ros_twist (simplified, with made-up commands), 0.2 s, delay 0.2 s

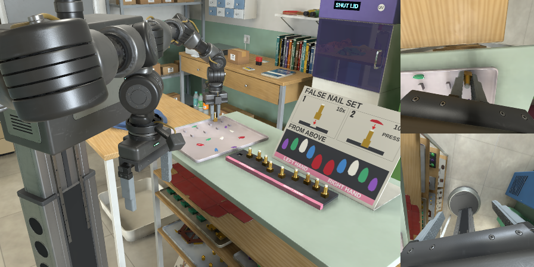R 362 -135 1097, 0 0 -100, 0 -100 0, 110. L 32 804 878, 0 0 -100, 68 74 0, 17. Base. Camera 754 -617 1489, -45 80 -40, 87 49 -1

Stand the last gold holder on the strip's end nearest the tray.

right_twist: {linear: {x: 0.000, y: 0.000, z: 0.000}, angular: {x: 0.00, y: 0.00, z: 0.00}}
right_gripper: {position: 0.110}
left_twist: {linear: {x: 0.006, y: -0.011, z: 0.065}, angular: {x: 0.00, y: 0.00, z: 0.00}}
left_gripper: {position: 0.009}
cmd_vel: {linear: {x: 0.000, y: 0.000}, angular: {z: 0.00}}
